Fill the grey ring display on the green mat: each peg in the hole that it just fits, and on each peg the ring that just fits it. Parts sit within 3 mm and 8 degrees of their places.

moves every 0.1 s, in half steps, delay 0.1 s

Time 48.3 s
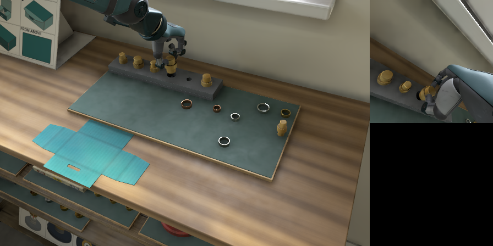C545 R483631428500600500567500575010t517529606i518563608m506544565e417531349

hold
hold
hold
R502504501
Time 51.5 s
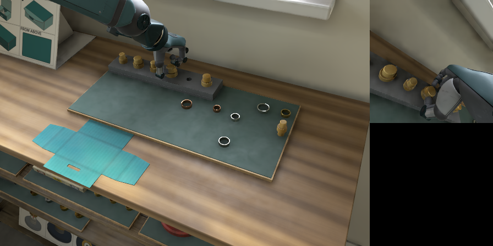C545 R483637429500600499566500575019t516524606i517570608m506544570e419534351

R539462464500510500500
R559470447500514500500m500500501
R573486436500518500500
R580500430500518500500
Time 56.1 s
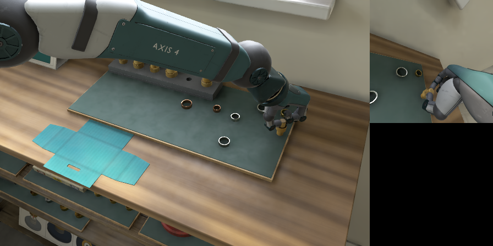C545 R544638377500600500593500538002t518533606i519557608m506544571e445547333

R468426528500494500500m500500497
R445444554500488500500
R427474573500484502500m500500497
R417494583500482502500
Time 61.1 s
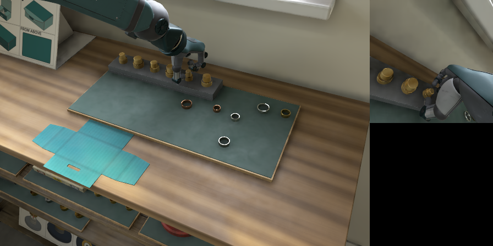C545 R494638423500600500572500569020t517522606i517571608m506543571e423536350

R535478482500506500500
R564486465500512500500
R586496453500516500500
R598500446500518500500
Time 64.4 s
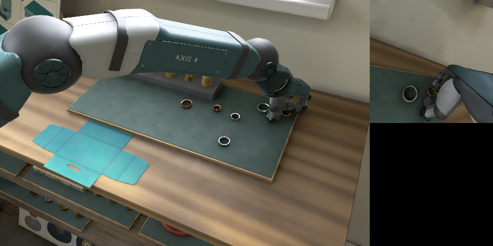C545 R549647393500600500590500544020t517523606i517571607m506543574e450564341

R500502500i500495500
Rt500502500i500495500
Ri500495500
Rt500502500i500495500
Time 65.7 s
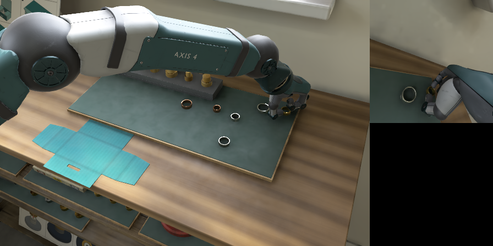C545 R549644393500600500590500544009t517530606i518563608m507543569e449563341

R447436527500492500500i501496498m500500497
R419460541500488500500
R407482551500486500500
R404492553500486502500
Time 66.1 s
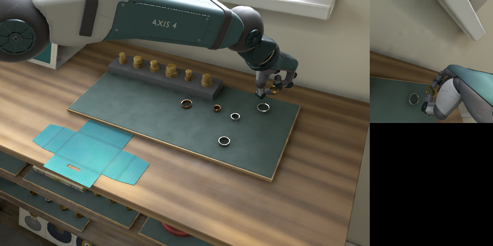C545 R539632398500600500588500548009t517530606i518563607m507544565e442550341

R402498554499484502500
R400498556499484502500
R398498557500484500500
R398498555500484500500
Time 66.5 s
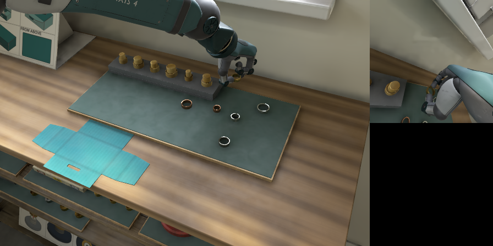C545 R519631409500600500582500558009t517530606i518563607m507543565e432539344

R398500555500482502500
R399500559499482502500
R399502559500482502500
R398500557500482500500
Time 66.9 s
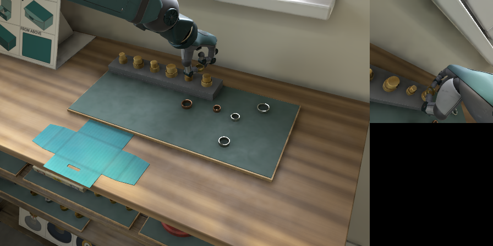C545 R498631420500600500574500567009t517530606i518563607m507543565e423533347

R400500554500482500500
R406500553500482500500
R426504542500486502500
R448506531500490502500
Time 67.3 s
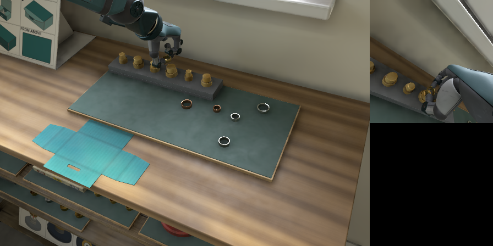C545 R478631430500600500564500577009t517530606i518563607m507543565e415530349

R471510517
R488510509
R499508502
hold
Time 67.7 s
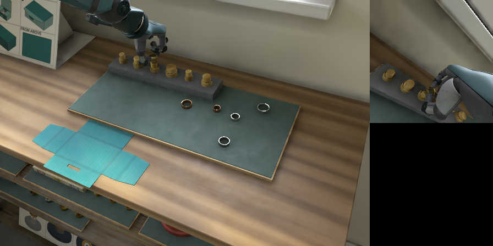C545 R471633434500600500561500579009t517530606i518563607m507543565e413530351

hold
hold
R500504500
R500510500
R500514500
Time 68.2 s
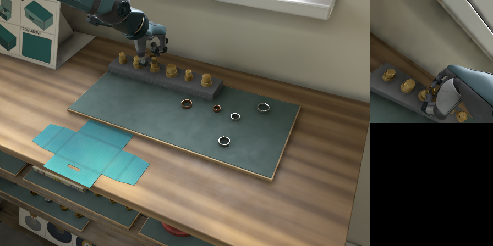C545 R471633434500600500561500579009t517530606i518563607m507543565e413530352

R502514500
R502510500
R500506500
R500502500
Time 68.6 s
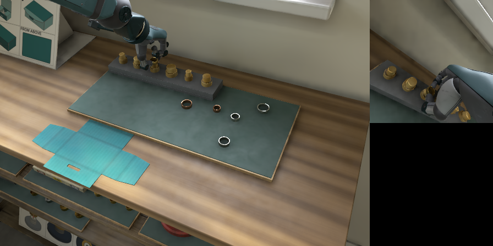C545 R472636434500600500561500579009t517530606i518563607m507543565e414531353

hold
hold
R500504498
R500508498
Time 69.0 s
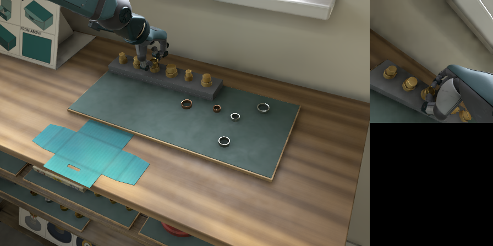C545 R472636435500600500561500579009t517530606i518563607m507543565e414532353

R500510498
R500510500
R500508500
hold
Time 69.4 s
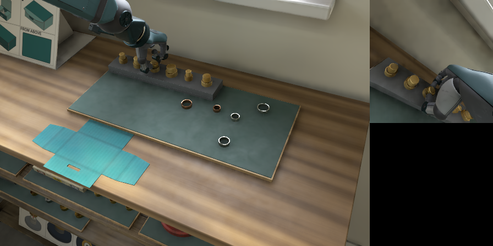C545 R471638434500600500561500579009t517530606i518563607m507543565e414532353

R500502500
hold
hold
Rt500501500i500497499m500501500
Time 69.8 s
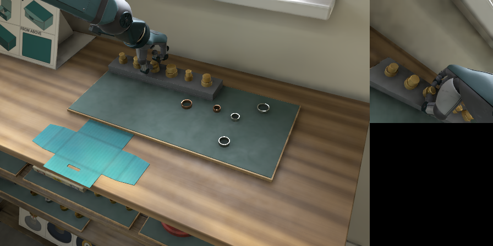C545 R471639434500600500561500579009t517530606i518563607m507543565e414533353

R500498500t500501500i500499500
Rt500499500i500501500m500499500
R501498498t500496500i500503500m500499500
R503484495500500500500t499494500i499505500
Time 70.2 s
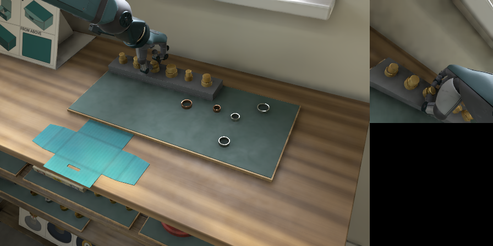C545 R471639434500600500561500579010t518529606i518564608m507544565e414532353

R509470486500502500500t499492501i499509500m500500504
R528466461500508500500t499495500i499506500m500500506
R548474431500514500500t500498500m500500506
R560482412500518500500m500500505
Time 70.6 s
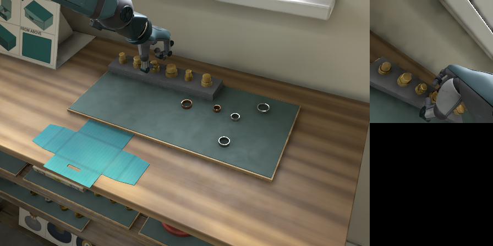C545 R475633429500600500564500577021t517521607i517572608m507543569e414530350

R564492403500520500500
R565498399498522500500m500501502
R566500396498522500500
R566502396500522500500m500500501
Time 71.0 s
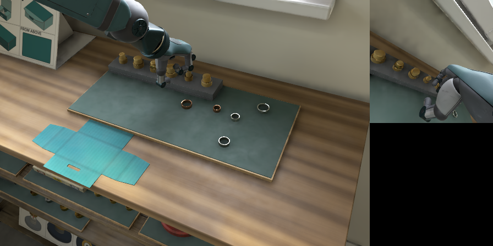C545 R488632409500600500575500566021t517521607i517572608m507543573e416526342

R568502396500522500500
R568500398500524500500
R568498398500522500500
R567504400500522500500
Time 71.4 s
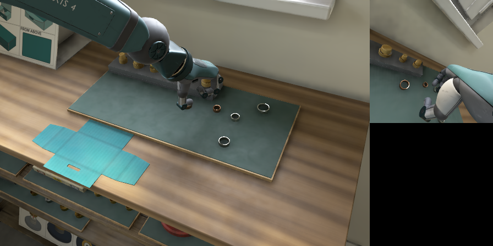C545 R501632389500600501585500553021t517521607i517572608m507543574e420525334

R563514407498520500500
R544530434498514500500
R526540461
R510534483500502498500
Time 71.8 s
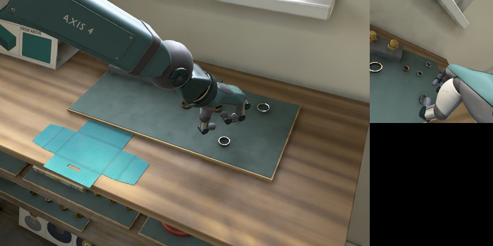C545 R512636374499600500590501543021t517521607i517572608m507543574e426526329

R504522491
hold
hold
hold
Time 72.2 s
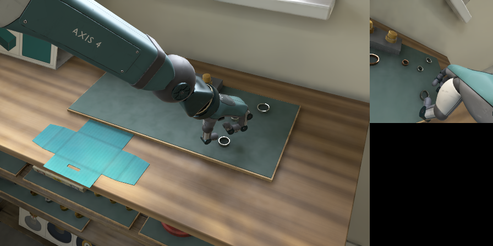C545 R513640372500600500591500542021t517521607i517572608m507543574e428528329

R498512499
R498526499
R498530499
R498526500
R500516500
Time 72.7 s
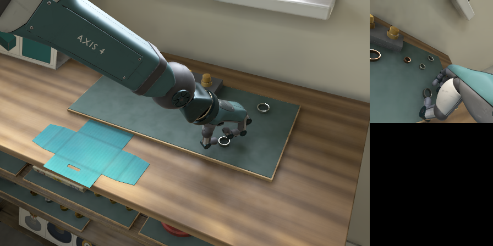C545 R512644372500600500591500542021t517521607i517572608m507543574e430530330

R500510500
hold
hold
hold
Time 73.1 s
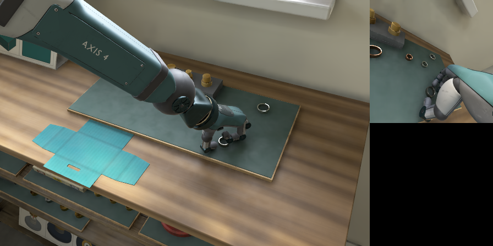C545 R512646372500600500591500542021t517521607i517572608m507543574e431531330

R500502500t500505500i500495500
R500504500
Ri500495500
Ri501495500
Ri501495500
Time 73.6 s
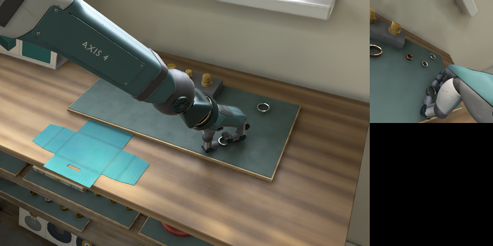C545 R512647372500600500591500542015t517525607i517567608m507543574e431531330

Rt500498500i501495500
Ri500495500
Rt500501500i500499500
Rt500504499i500499499m500500498
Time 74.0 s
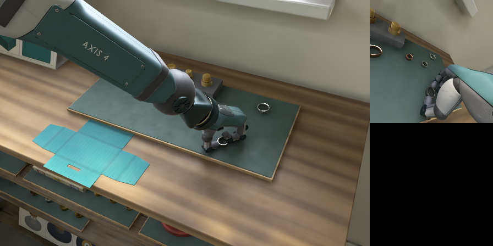C545 R512647372500600500591500542013t517524606i518562608m507543574e431531330

Ri500499499m500500497
R500500500t501504499i501497499m500500497
R498490500m500500497
R496474501m500500497
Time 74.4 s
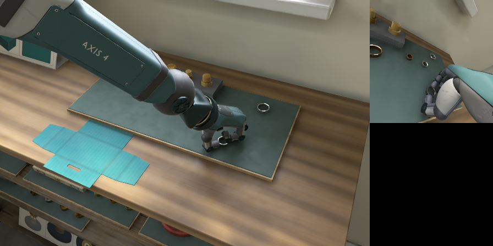C545 R512646372500600500591500542010t517528606i518563608m507543571e431531330

R497446507
R498428517500498500500t499500500i500497499m500500497
R494432546500492500500
R491450576500486500500m500501499
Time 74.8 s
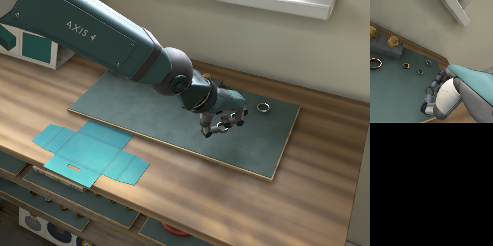C545 R511637374500600500590500543010t518528606i518563608m507543568e427527329

R487476595500484500500
R485494602500482500500t500501499m500500501
R483502605500482500500
R483502605500484500500
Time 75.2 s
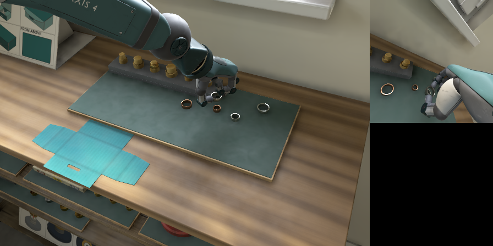C545 R509631394500600500584500554011t517528607i518563608m507544567e425528335

R484502600500486500500
R485502594500486500500
R487504575502490500500
R490508552502494500500
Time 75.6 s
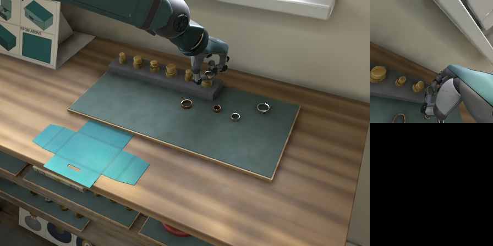C545 R506631411499600499579501562011t517528607i518563608m507544568e426534344

R494510528502496500500
R498510511
R499506502
hold
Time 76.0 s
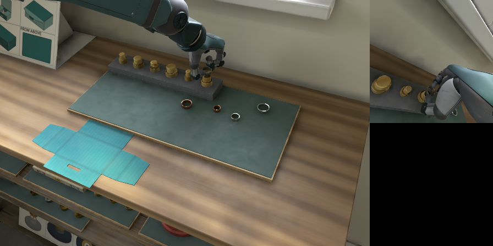C545 R505633418500600500577500564011t517528607i518563608m507544568e427537347

R500500500
hold
hold
R500504498500500500500
R501508496
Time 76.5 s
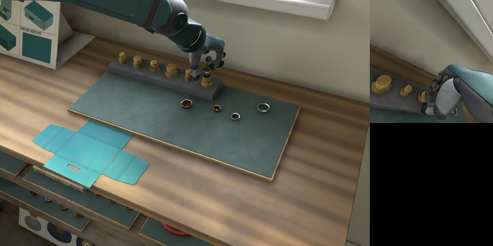C545 R505633418500600500577500564011t517528607i518563608m507544568e427537347

R501512496
R501510498
R500508500
R500506500
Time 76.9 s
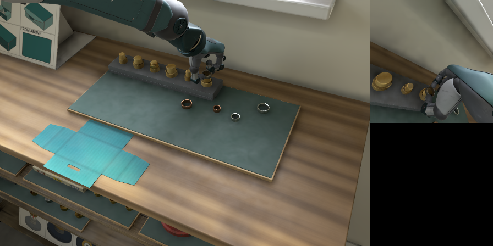C545 R505636418500600500577500564011t517528607i518563608m507544568e427538347

hold
hold
hold
R500504500
R502508500
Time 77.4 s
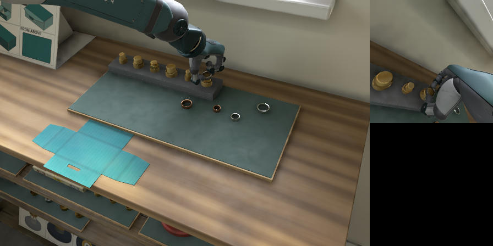C545 R505636418500600500577500564011t517528607i518563608m507544568e428538348

R500510500
R500510500
R500508500
R500506500
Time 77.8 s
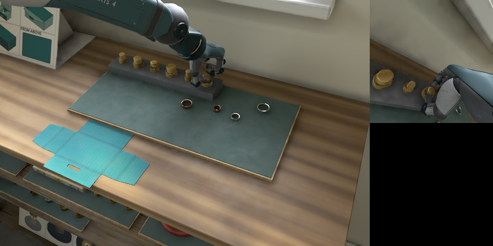C545 R505638418500600500577500564011t517528607i518563608m507544568e428539348

hold
hold
Rt499500500
Ri500499500
R500498500t500499500i500501500
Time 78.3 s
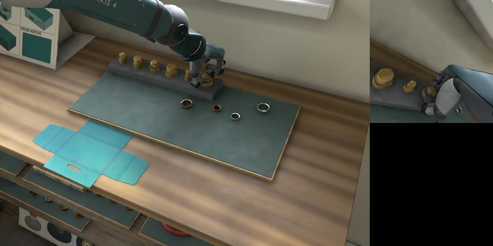C545 R505639418500600500577500564011t517528607i518563608m507544568e428539348

R501498498t500497501i500503500
R511490493500502500500t500495500i500505500
R523484486500504500500t499491500i499511499m500500503
R545482473500508500500t500495499i499508499m500500505
